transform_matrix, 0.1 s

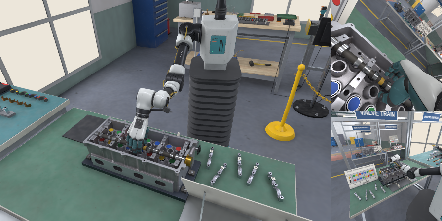R 673 -318 149, -7 -3 -100, 98 -18 -7, 48, tips 16 17 124, 20 78 125, 4 82 125, -12 78 121, -28 75 110. Base. Camera 1386 -72 853, -81 -15 -57, -17 99 -3
matrix: 0.173 0.982 -0.074 0.673 0.984 -0.176 -0.035 -0.318 -0.047 -0.067 -0.997 0.149; gripper: 0.048; thumb: 0.016 0.017 0.124; index: 0.020 0.078 0.125; middle: 0.004 0.082 0.125; ring: -0.012 0.078 0.121; little: -0.028 0.075 0.110
base: 0.000 0.000 0.000

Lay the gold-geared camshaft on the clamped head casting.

matrix: 0.173 0.981 -0.086 0.671 0.984 -0.177 -0.032 -0.317 -0.047 -0.079 -0.996 0.145; gripper: 0.049; thumb: 0.015 0.015 0.124; index: 0.021 0.077 0.125; middle: 0.004 0.077 0.125; ring: -0.013 0.084 0.121; little: -0.028 0.078 0.109
